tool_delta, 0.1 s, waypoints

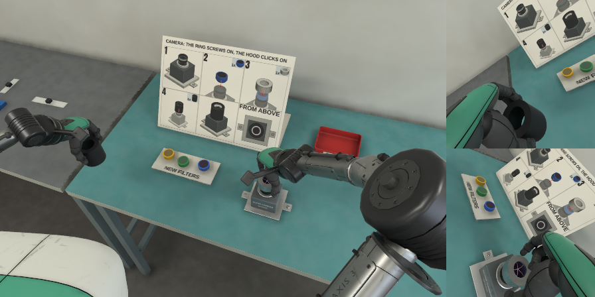R 70 732 500, -1 100 0, -30 0 95, 43, tips 15 7 124, 15 86 125, 7 44 74, -9 40 66, -21 39 60. L -392 663 569, 0 100 0, -18 0 -98, 49, tips 15 -13 124, 24 -78 125, 6 -77 126, -10 -43 56, -22 -42 51. Camera 1636, -5 77 64, 100 6 0

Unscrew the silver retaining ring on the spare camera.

R500500500500500506501t500499500i500500500m500500500r500500499l500500499 L500500501500499502486t504458488i497522495m501519494r500501500l501501501
